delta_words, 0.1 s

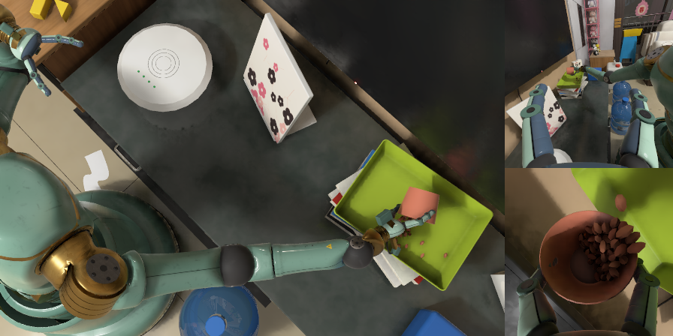R 350 1023 138, 81 22 54, -44 83 33, 67, tips 0 -39 97, 0 39 97. L -324 761 346, 84 7 -54, -54 16 -82, 83, tips 0 50 96, 0 -49 97. Camera 1608, 0 98 22, 100 0 0

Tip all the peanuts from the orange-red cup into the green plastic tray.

R near 5 tipaway 5 cw 1 tipleft 2 close 15t500520499i500467495 L tipaway 0
